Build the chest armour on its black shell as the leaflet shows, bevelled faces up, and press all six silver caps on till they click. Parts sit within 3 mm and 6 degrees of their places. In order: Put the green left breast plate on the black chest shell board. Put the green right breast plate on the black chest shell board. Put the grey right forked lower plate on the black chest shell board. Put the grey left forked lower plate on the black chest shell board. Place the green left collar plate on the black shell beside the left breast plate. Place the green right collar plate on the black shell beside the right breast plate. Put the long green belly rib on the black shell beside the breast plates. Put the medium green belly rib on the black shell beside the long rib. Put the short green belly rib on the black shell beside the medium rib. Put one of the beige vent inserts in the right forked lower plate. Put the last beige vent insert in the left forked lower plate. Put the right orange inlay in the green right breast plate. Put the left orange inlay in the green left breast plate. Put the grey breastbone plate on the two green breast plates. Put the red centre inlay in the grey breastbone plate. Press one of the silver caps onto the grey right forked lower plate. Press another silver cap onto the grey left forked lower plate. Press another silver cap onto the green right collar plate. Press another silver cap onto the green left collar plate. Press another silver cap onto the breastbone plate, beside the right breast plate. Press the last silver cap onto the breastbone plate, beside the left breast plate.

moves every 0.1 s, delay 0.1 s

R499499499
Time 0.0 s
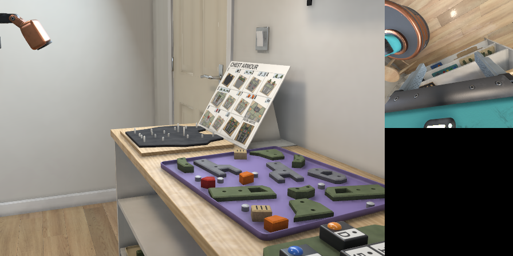C511 R372523497500600500486500599110

B501503500
B503511500
B506523500
B509534500
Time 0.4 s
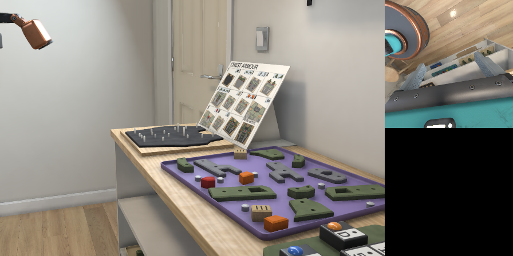C511 R373522501500600500486500599110

B512544500
B514551500
B516558501
B517562501
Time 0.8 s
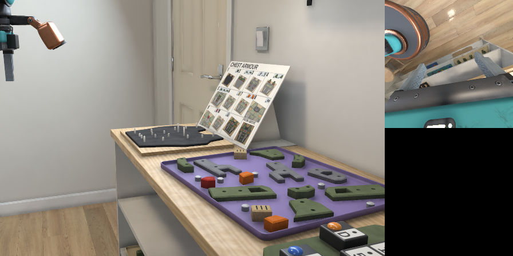C511 R375523523500600500486500599110

B517565500
B517565500
B517563500
B516558500
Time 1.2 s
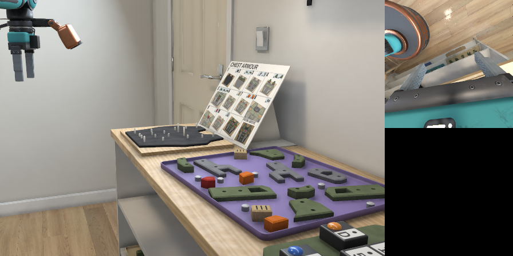C511 R379523552500600500486500599110

B514552500
B511544501
B509535501
B507524500
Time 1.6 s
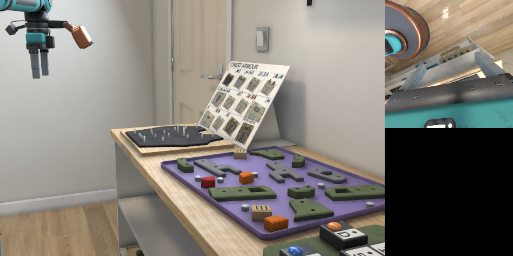C511 R381523571500600500486500599110

B504512500
hold
hold
hold
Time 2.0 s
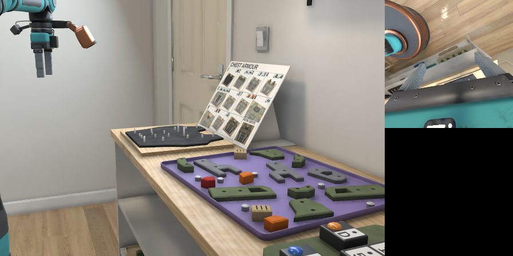C511 R381522574500600500486500599110

hold
hold
hold
R500499498500500500460
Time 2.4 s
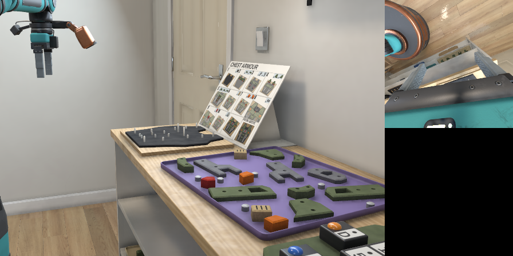C511 R381523574500600500486500599110

R505501494500500500460
R513503488500500500469
R524506479
R534510472
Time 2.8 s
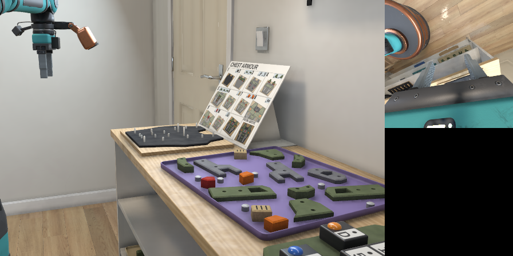C511 R386524571500600500486500599067

R545514463
R553516457
R558517453
R560517452
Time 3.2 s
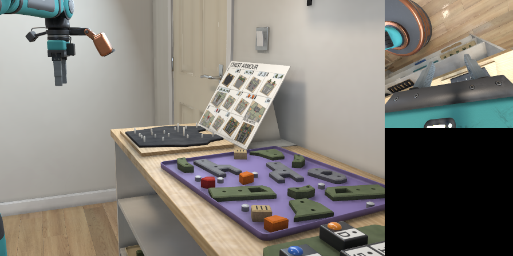C511 R403530557499600500486500599067

R561518452
R561518451
R561518451
R561518451
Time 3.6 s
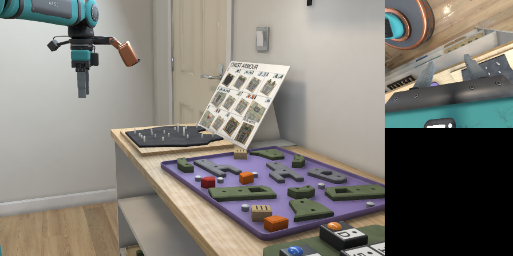C511 R425536541499600500486499599067

R561518451
R561518451
R561518452
R561519451
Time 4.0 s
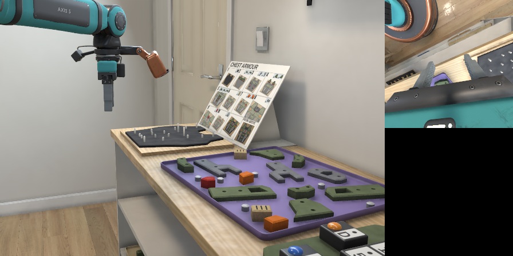C511 R447543524498600501486499599067

R561519452
R561518452
R561518451
R562518451
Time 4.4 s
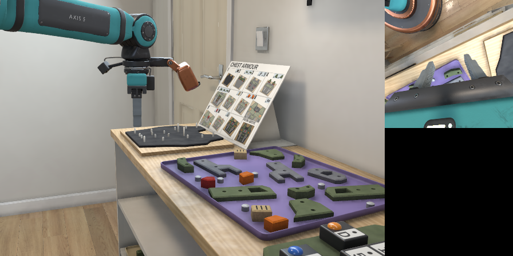C511 R468550507498600501486499599067

R562518451
R562518452
R562517452499501498500
R562516451
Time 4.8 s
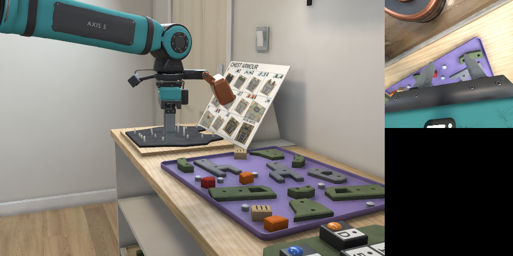C511 R490557491499600501486499599067

R562514451
R562513451
R559511454
R554510457
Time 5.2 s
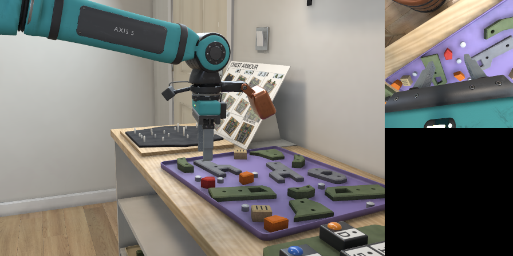C511 R511562474499600501487499599067

R542516467
R529522477
R515523488
R506518495
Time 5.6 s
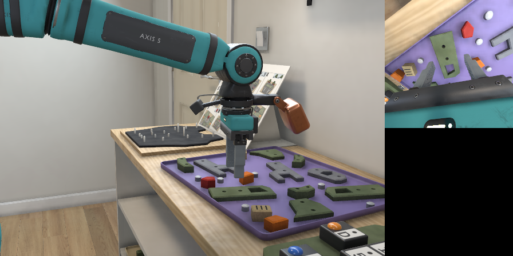C511 R523569464500600500487500599067

R501510499
R500504500500500500500
hold
hold
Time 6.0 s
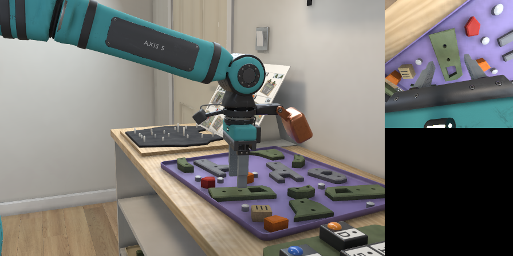C511 R524572464500600500487500599067

hold
hold
hold
R499498500
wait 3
R501500498
R502502496
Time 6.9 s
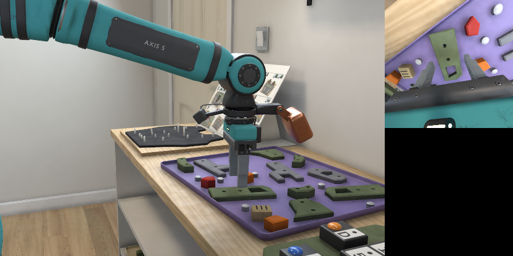C511 R524572464500600500487500599067

R503505496
R502509497
R501513499
R500516499
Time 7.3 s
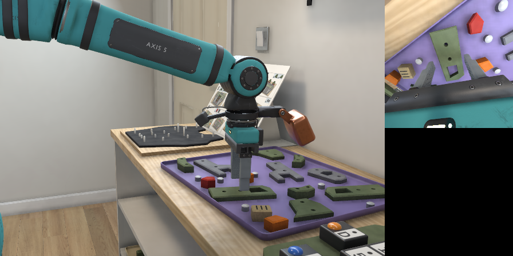C511 R525574463500600500487500599067

R499514500
R499511500
R499506500
R499503500500499499479
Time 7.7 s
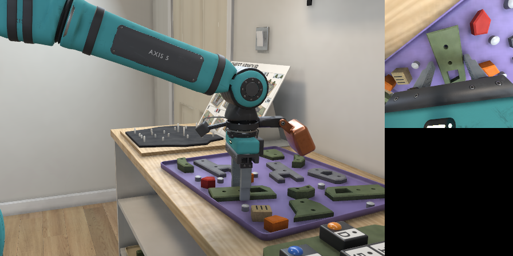C511 R525579463500600500487500599067

hold
hold
R499498499500500500500
R499497499
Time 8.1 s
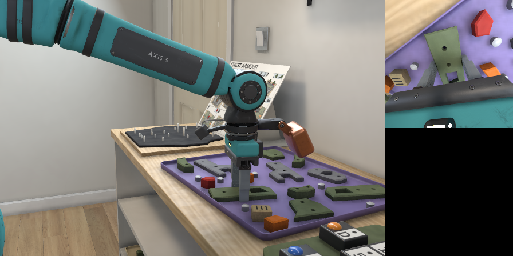C511 R525580463500600500486500599056

R499491499
R499482500
R499467503
R497457508500499500500
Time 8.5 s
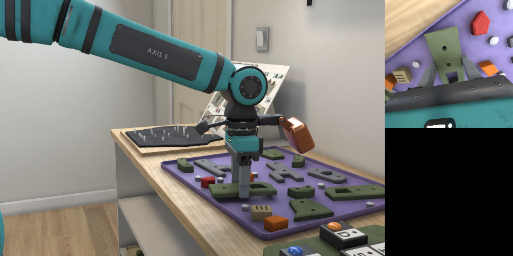C511 R525574463500600500486500599056

R492453525500496500500
R487458544500492500500
R483471562500486500500
R480485571500482501500
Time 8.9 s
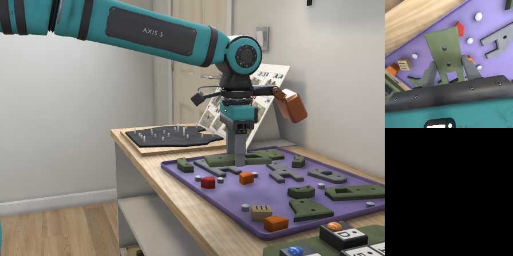C511 R521560476501600499478501597056

R478495575501476501500
R478498576501472501500
R478499577501469500500
R478500577501467500500
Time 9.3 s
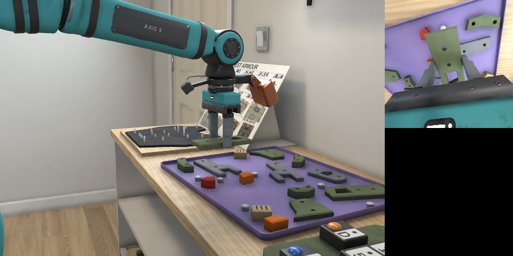C511 R514559503500600499448501585056

R478500577501467501500
R478500577501467501500
R478499577501467501500
R478500576502466501500
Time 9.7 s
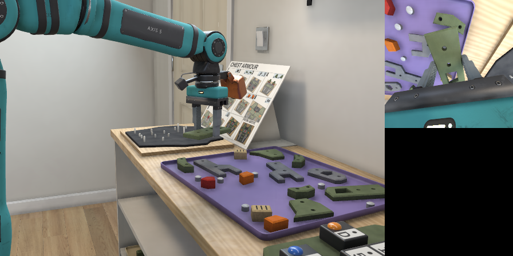C511 R507559530500600499418501558056

R478500576501466501500
R479500576501467501500
R478499576501467500500
R478499576501467500500
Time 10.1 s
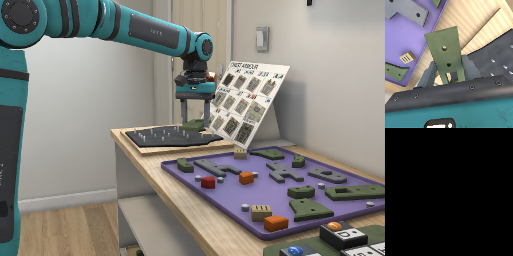C511 R499559557500600499402500520056

R478499576501467500500
R479500577501469501500
R479500577501472501500
R479500576501477501500
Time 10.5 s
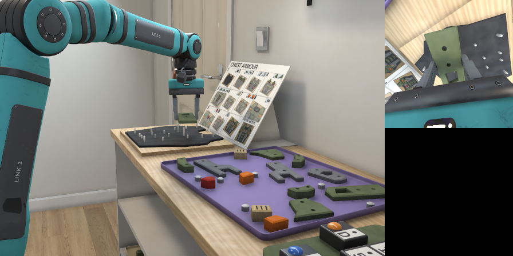C511 R492559584500600500402500482056

R479501572501483500500
R481503565501488500500
R484508553500493500500
R488512541
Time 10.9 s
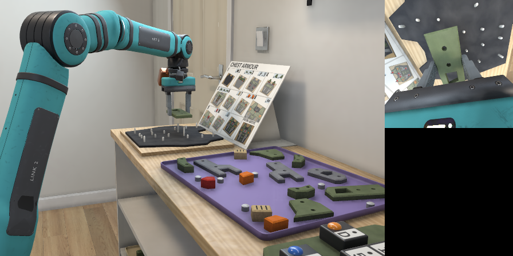C511 R485560608500600500406500466056

R493514524
R497513511501499500500
R499508502
hold
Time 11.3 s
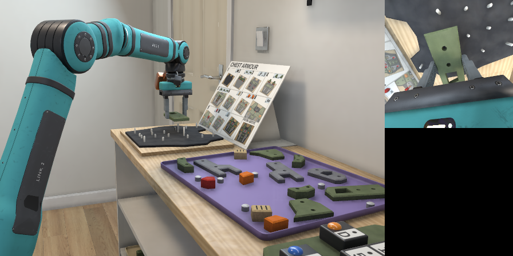C511 R484565614500600500407500464056

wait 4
R499498498
hold
hold
hold
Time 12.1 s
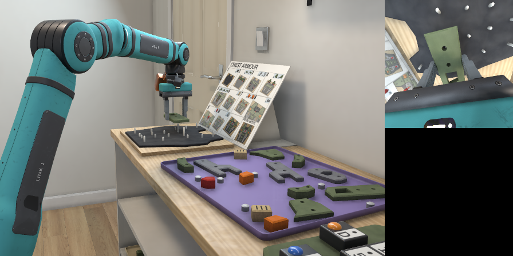C511 R484565614500600500407500464056

hold
R499499499
R498500500500500501500
R497501501
R497501501501500501500
R498502500
R499503499
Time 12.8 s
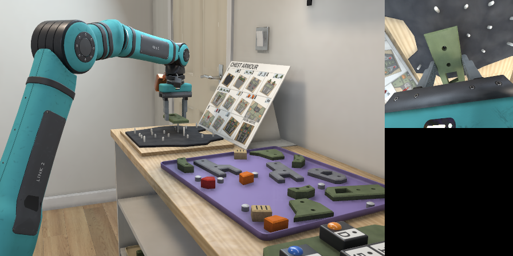C511 R483566615499600500407499464056

R499505499
R499506499
R499505499
R499505499
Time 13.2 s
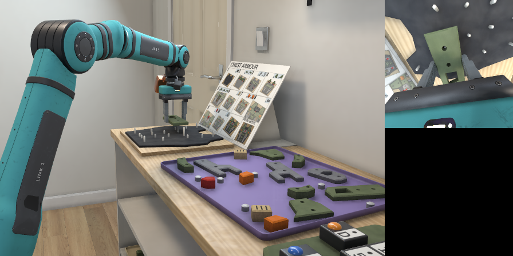C511 R483568615499600501407499464056

R499507499
R499509499
R500509499
R500509498
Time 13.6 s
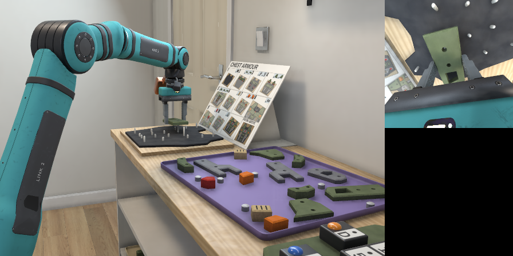C511 R483570615499600500407499464057

R500506498
R500505498
R500506498
R500506498
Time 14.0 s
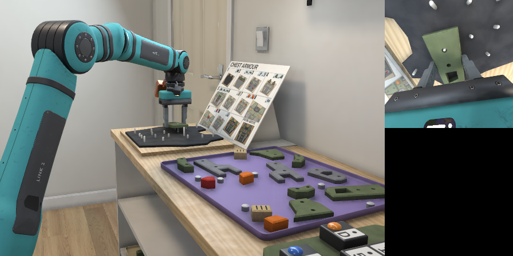C511 R483573615499600501407499464056

R500505498
R500507498
R500508498
hold
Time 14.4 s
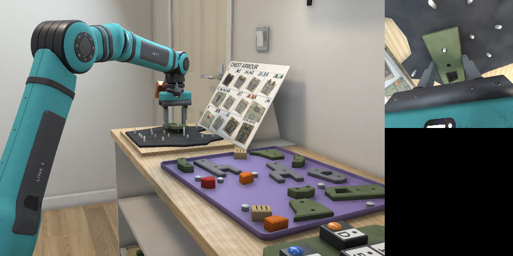C511 R483574615499600502407499464056

hold
hold
R499498499500500500500
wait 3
R499498499500500500514
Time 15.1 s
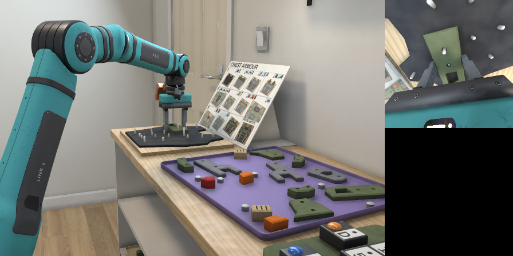C511 R483575615498600502407499464056

R499498499500500500512
hold
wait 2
R500492499499500499500
R500484498
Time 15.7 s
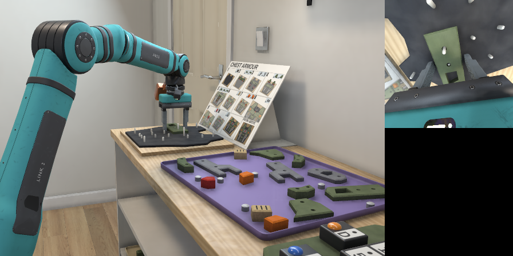C511 R483575615498600502407499464068

R504472493
R509463484
R520466467500503500500
R532476450500506500503
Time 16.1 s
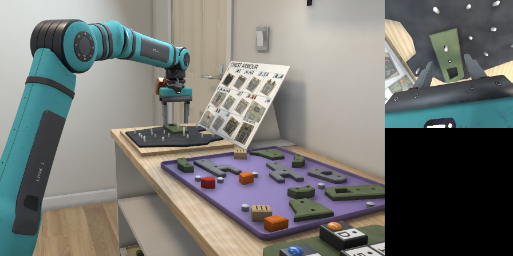C511 R485566612499600501407500464068

R540488437500510500500
R544495432500514500500
R544498431499519500496
R544498431499524500500
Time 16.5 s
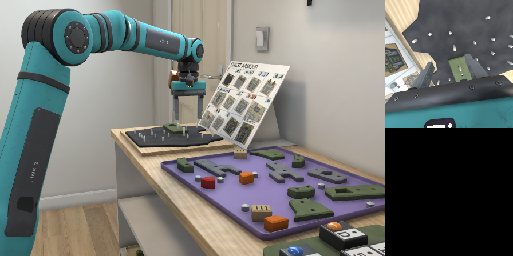C511 R499562591499600501403499477071

R544499430499527500500
R545498430499529499500
R545499430499530499500
R545499430499531499500
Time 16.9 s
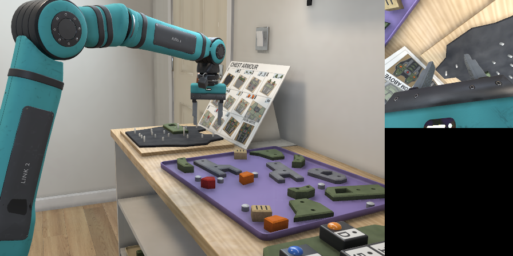C511 R515562567499600501400499510067

R545499430500531499500
R545498430500530499500
R544499430499530499500
R545499430499530499500
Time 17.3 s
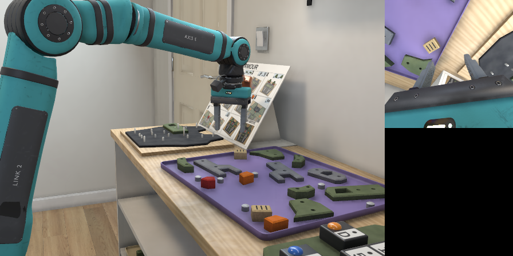C511 R531562542499600502411499545067

R545499430499531500500
R545499430499531500500
R545499430499531500500
R545499430499530499500
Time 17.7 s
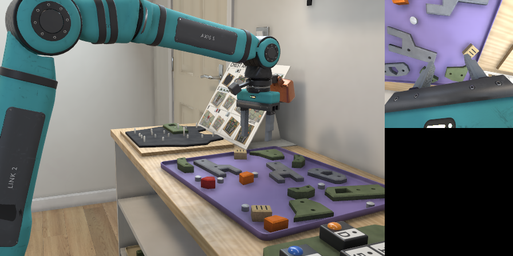C511 R547562518499600501434498575067

R545499430499529499500
R545499430499528499500
R545499430499525500500
R545499431499522500500
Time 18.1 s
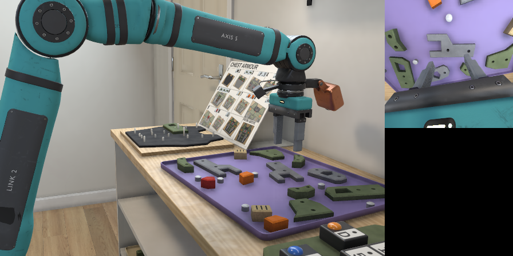C511 R563562494500600501464499593067

R543502433499517500500
R540506438499512499500
R533514449499507499500
R524521463
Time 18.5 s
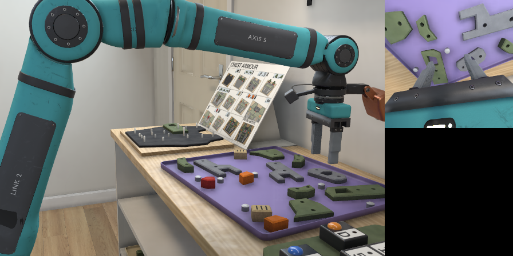C511 R578563471500600501483499599067

R514523478499502500500
R506520490
R502511497
hold
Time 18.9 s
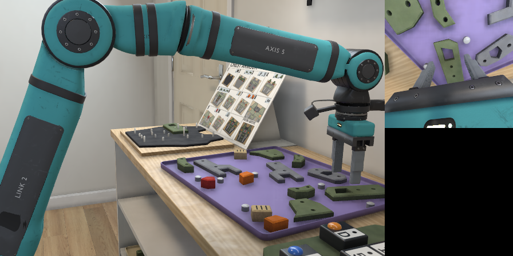C511 R583571464499600501486499599067

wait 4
R499499500
hold
R499500500
hold
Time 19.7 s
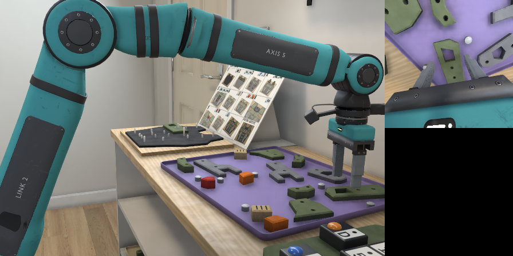C511 R583572464500600500486500599067

R499499500
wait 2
R499503499
R499508498500499499500
R499515498
